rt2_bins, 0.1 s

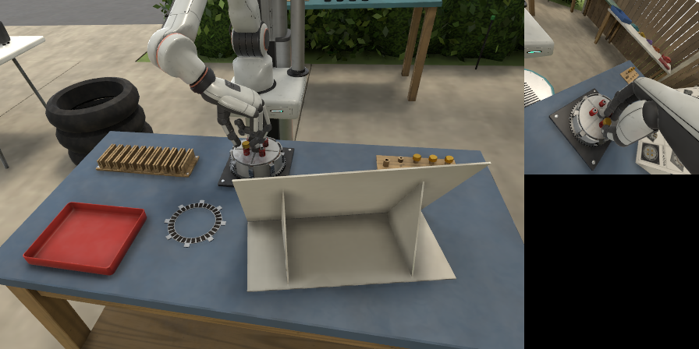R 551 84 112, 1 0 -100, -32 95 0, 20, tips 22 46 177, 34 87 178, 9 87 178, -14 57 93, -30 55 85. Base. Camera 1304 315 636, -75 -19 -64, -19 98 -7

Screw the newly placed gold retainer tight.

0 128 128 127 128 128 136 217 128 128 128 128 128 128 128 128 128 128 128 128 128 128 128 128 128 128
